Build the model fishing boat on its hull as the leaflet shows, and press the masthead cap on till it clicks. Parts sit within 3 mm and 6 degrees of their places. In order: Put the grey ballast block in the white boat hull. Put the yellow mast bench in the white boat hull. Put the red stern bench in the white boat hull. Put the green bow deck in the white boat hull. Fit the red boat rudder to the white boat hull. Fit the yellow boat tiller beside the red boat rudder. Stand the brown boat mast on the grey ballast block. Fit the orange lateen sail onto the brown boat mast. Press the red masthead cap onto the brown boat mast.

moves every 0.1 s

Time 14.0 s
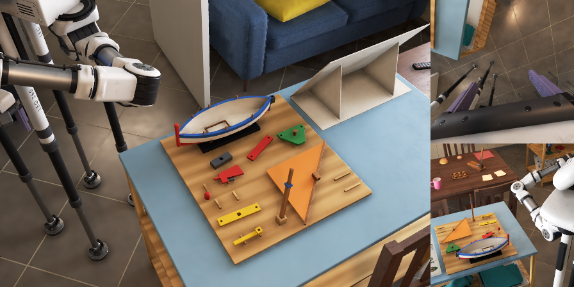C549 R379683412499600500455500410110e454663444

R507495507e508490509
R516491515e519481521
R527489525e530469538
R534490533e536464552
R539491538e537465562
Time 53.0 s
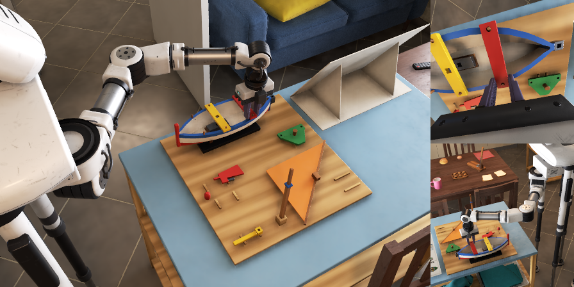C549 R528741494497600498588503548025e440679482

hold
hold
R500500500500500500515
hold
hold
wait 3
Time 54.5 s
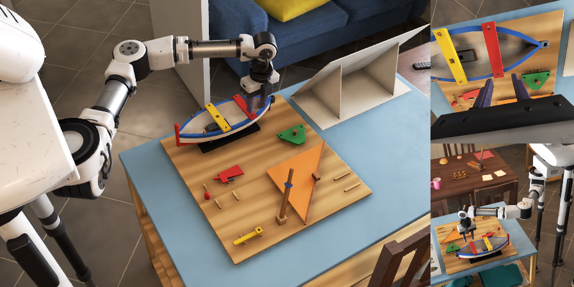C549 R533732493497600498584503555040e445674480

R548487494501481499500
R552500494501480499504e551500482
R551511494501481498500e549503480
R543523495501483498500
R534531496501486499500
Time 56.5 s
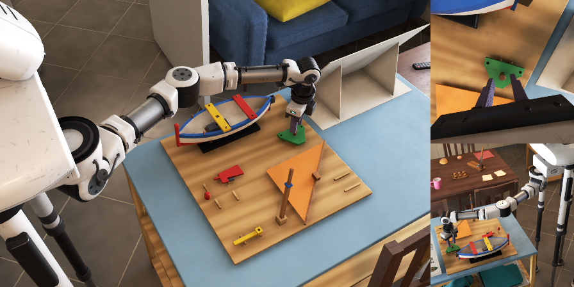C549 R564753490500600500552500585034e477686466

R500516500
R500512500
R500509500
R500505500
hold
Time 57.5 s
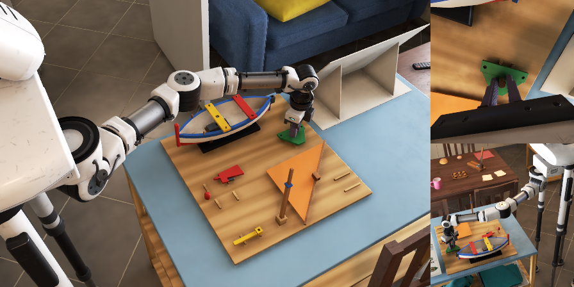C549 R564759490500600500553500585015e477688466

hold
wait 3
R500490500
R499479499500501500500
R494465499500504500500
R487459499500507500500e483476513
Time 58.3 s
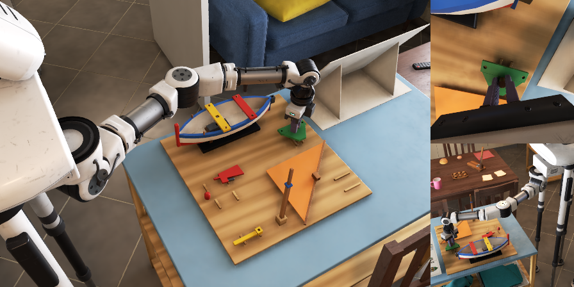C549 R563751489500600500554500584014e476685467

R477455499500513500500
R468458497500518500500
R459463496500523500500
R454469496499525501500
R450476496499527501500e450486517
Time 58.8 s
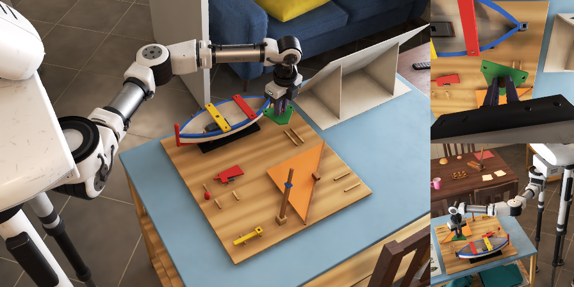C549 R546731488501600501578499562014e456674477

R447481495499528501500e448487514
R445486495500529501500e446490511
R444490495499530501500e446496508
R444493495499530501500e446499505
R444496495499530501500e445502502
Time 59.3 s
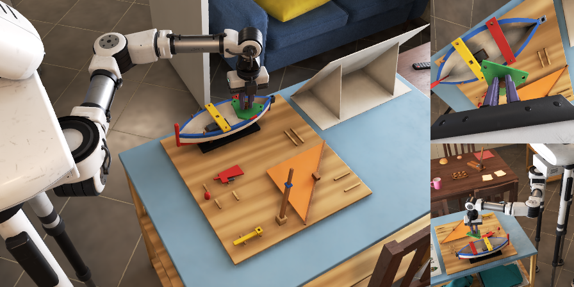C549 R519724486501600500599499517014e429670482

R444500495500531501500e447505499
R444503495500531501500e445504495
R446508495499530501500
R451511496499528501500
R460514497499524501500
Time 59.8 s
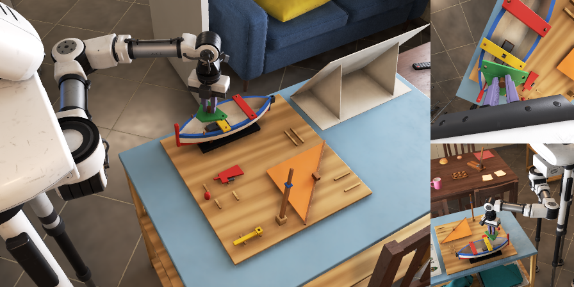C549 R492726483500600500594500465014e402673480

R468516498499519501500
R479516498500512500500e478507493
R487513499500507500500
R494508499
hold
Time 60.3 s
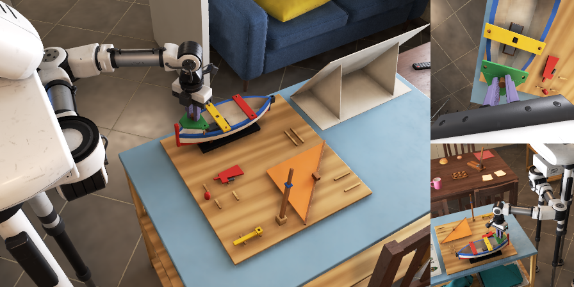C549 R482732483500600500585500447014e392677477

R500500500
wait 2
R500500500
R500501499
R499502498
R499503497
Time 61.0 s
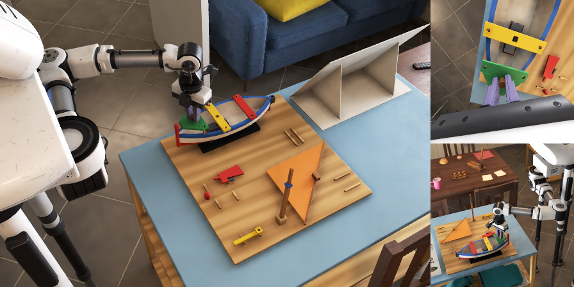C549 R482733482500600500585500447014e391678477

R499504498
R499505499
R500505500
R500504500
R500504500
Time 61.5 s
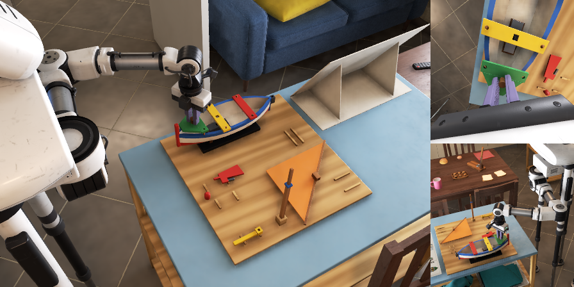C549 R481735482500600500585500447014e391679477

R500504500
R500504500
R500504500
R500504500
R500505500
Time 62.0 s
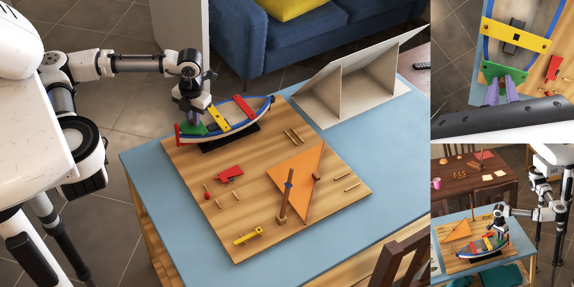C549 R481737482500600500585500447014e391680477

R500505500
R500504500
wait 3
R500500500500500500515
hold
hold
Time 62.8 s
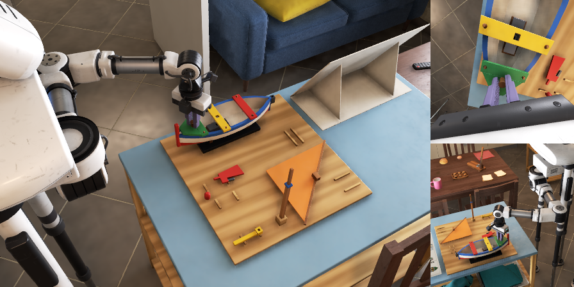C549 R481739481500600500585500447014e391681477

hold
hold
hold
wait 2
R500490500
R501481498500501500500
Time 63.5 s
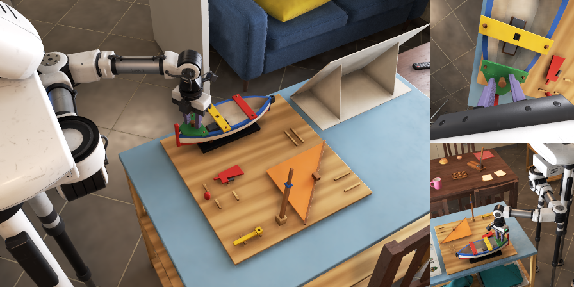C549 R481738481500600500585500447029e391681477

R506477487500507498500
R513481473501513497495e507489502
R519489460502519497500
R523498453502522497500
R524507451502523496505
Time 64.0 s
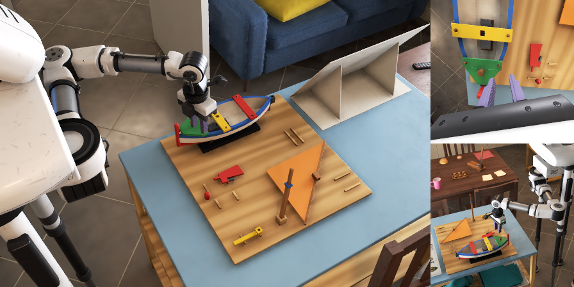C549 R488730467504600502570498428025e396677478

R523515453502523496500e526509508
R520522457502520496500e525510507
R518527464502518497500
R512530474501513498500
R508527484501509498500
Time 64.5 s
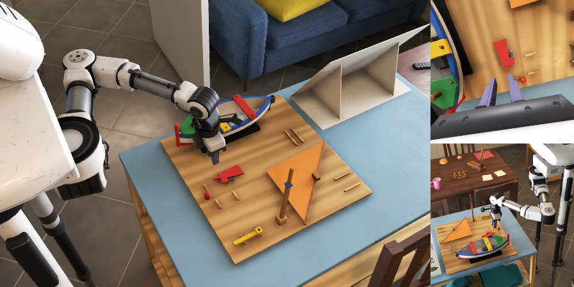C549 R498741447511599503542498409024e409683482

R505523491
R502517495501502499500
R501509498
hold
hold
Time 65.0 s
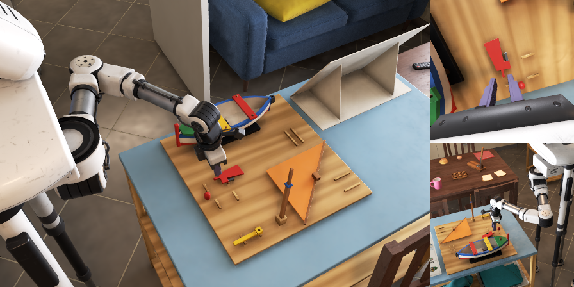C549 R499748444512599504538499408024e410687482

R500500500
hold
R500504500
R500509499499500501500
R500514499
R500517499499500501500
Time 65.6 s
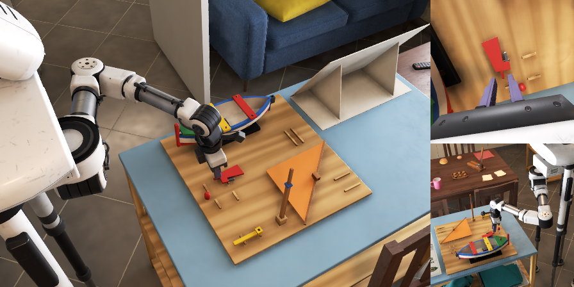C549 R499753444511599503538498408024e411689482

R500517500e502506499
R500515500e500503500
R501512500e500503500
R500509500e501505499
R500505500
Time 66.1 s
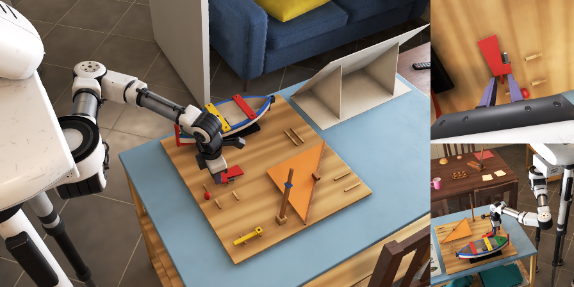C549 R499759444511599502538498408024e411692481

hold
R500500500
R500500500500500500476
hold
hold
hold
